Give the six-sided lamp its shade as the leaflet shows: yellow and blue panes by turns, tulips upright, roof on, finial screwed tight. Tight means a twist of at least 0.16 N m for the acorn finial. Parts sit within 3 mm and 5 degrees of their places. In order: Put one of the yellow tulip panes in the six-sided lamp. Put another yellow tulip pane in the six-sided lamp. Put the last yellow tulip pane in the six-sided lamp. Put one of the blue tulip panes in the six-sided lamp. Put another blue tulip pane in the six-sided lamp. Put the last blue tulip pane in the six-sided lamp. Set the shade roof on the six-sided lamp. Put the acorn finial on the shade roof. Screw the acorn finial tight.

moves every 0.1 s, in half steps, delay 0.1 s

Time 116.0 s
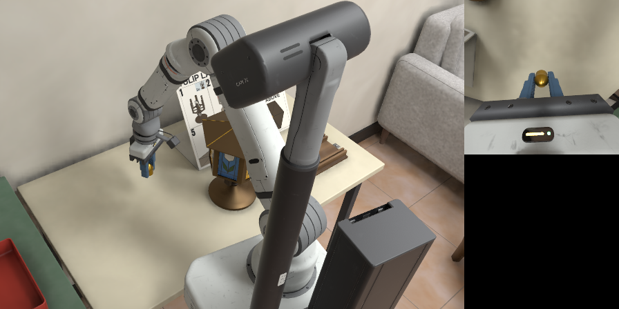C542 R456743497500600499463499407025e503613453

R508406497500484500500
R512410497500474500500
R514414499500468500500
R514420501500466498500
R514424503500464498500
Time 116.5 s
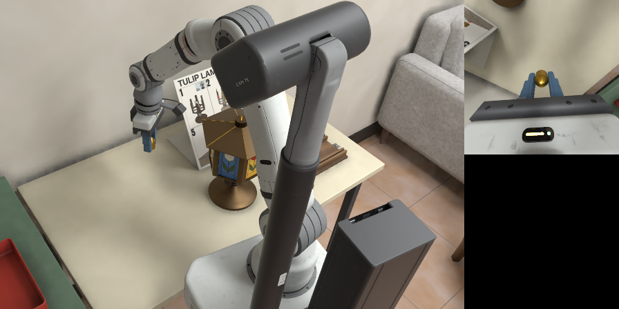C542 R459720497499600500480500402025e512606444

R516424503500464500500
R516422503500464500500
R516422505500464500500
R516428505500464500500
R520436505500464498500
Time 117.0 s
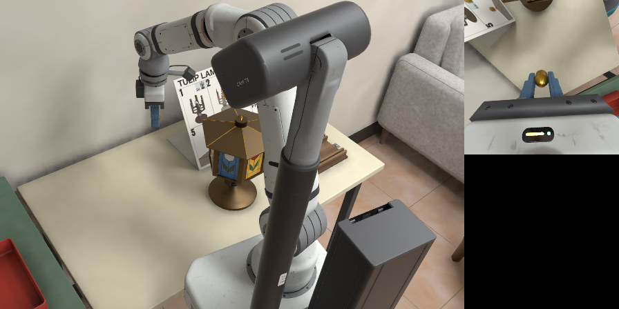C542 R463699498500600500515500401025e522600437

R528444504500464498500
R534456506498464500500
R543468507498464500500
R551478508500464500500
R559486508502464500500
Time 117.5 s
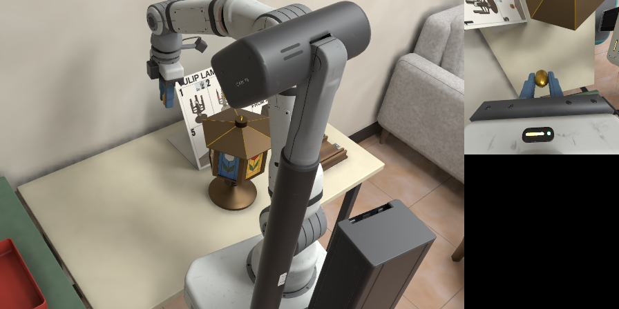C542 R472685499500600499547499412025e529598432

R563490508502464500500
R563492510500464498500
R563496510500464498500
R565496507500464500500
R567496505500464500500
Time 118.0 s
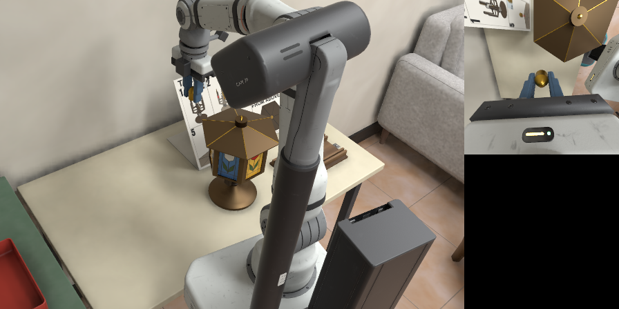C542 R488683502500600500574499433025e536596427

R567494505500464498500
R564496503500462498500
R564496501500462500500
R564500501500464500500
R562504504500464500500
